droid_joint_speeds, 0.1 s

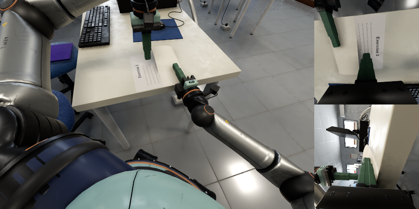R joints 49 12 -77 103 -23 -40 -18, 485 168 755, 71 71 -1, -1 -1 -100, 0. L joints 103 52 -84 98 -81 105 -88, 444 268 795, 1 2 -100, -70 71 0, 0. Torso joints 75. Camera 101 35 1083, 49 27 -83, 49 -87 0

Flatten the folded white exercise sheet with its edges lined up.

[0.00, 0.00, 0.00, 0.00, 0.00, 0.00, 0.00, 1.00, -0.28, 0.17, -0.08, 0.24, -0.20, -0.29, 0.02, 1.00, 0.001]
